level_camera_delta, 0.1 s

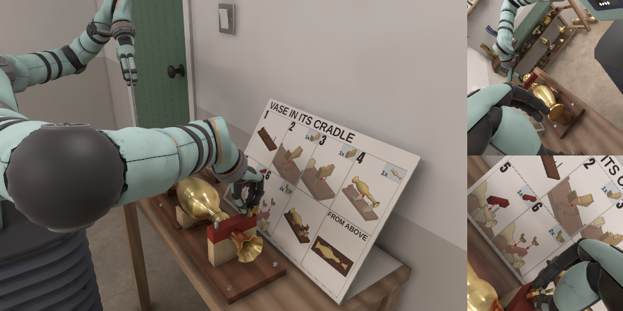R 26 401 587, -1 100 0, 78 0 62, 5, tips 4 28 103, 16 42 104, 8 48 106. L -293 220 946, 0 100 0, -44 0 90, 55, tips 13 -5 105, 18 -72 105, 3 -73 105. Base. Camera 522, 0 44 90, 100 0 0

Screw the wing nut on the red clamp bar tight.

R502499498499521500495t517527488i500487494m496483491 L500500499500500500500t500500500i500500500m500500500 B500500500
